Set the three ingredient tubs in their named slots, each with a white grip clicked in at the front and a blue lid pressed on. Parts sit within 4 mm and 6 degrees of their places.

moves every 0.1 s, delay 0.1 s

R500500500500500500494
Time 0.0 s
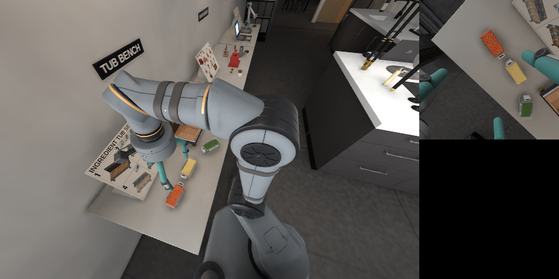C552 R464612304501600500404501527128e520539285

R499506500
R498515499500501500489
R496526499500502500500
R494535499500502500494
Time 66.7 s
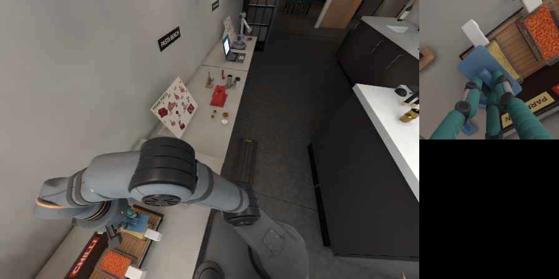C552 R427646267500600500483500401022e482550273

R482495453500504500500
R483502455500504501500
R486511463499504501500
R489519473499503501500
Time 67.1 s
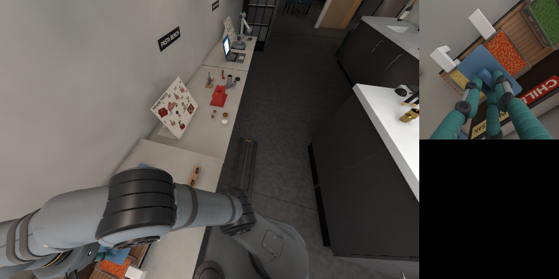C552 R419644247501600500477501403022e474553261

R494521485499502501500
R497517494499502501500
R500509499
hold
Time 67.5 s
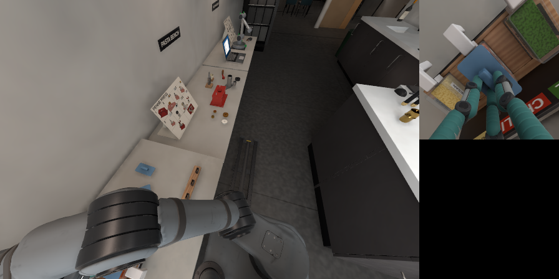C552 R416652239500600500473500404022e470557256

hold
hold
R499504500
R499508501501500499500
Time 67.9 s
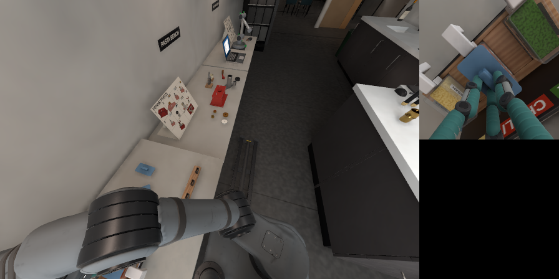C552 R416652239500600499472499404022e470557256

R499508501
R499507500
R500507500
R500507500
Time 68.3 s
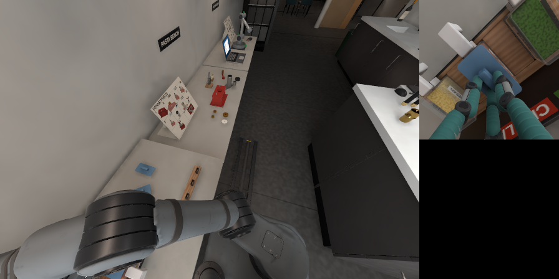C552 R416656239501600500472500404022e468559256

R500507500
R500508500
R500508500
hold
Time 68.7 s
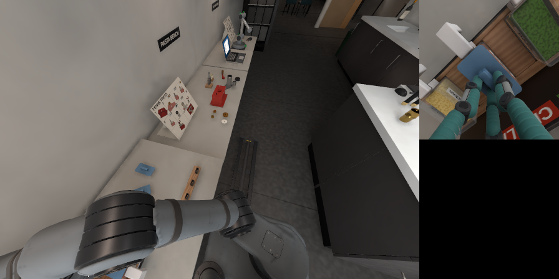C552 R416657239500600500472500404022e467559256

R499504500
R499501500
R499499500
R499497500
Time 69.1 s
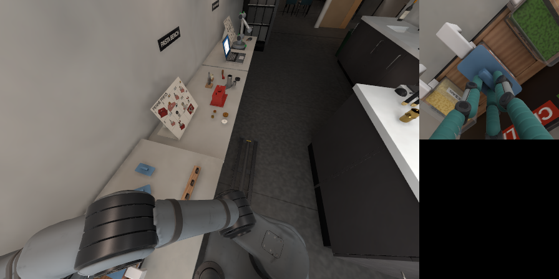C552 R416657239500600500472500404022e468559256

R500497500
hold
hold
hold
